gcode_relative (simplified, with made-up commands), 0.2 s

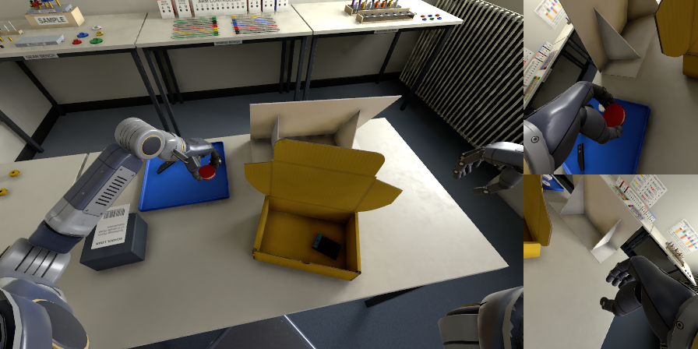R 410 -477 1051, 8 4 -100, 90 42 9, 32, tips 15 23 124, 21 70 125, 4 70 125, -12 71 122, -27 73 109. L 520 163 955, 0 0 -100, -83 56 0, 40, tips 15 -18 124, 24 -74 125, 6 -73 125, -10 -40 63, -21 -40 57. Base. Head 0 52. Camera 108 -1 1460, 62 0 -79, 0 -100 0

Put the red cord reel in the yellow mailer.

T1 G91 G1 X0.0 Y0.0 Z0.0 A0.0 B0.0 C0.0 S31.3
T2 G91 G1 X-0.1 Y-0.5 Z4.7 A0.0 B0.0 C0.0 S25.5
T2 M100 (index) -0.2 2.1 -1.5
T2 M100 (middle) 0.1 3.0 -1.5
T2 M100 (ring) 0.0 0.1 -1.3
T2 M100 (little) 0.7 -0.1 -1.7
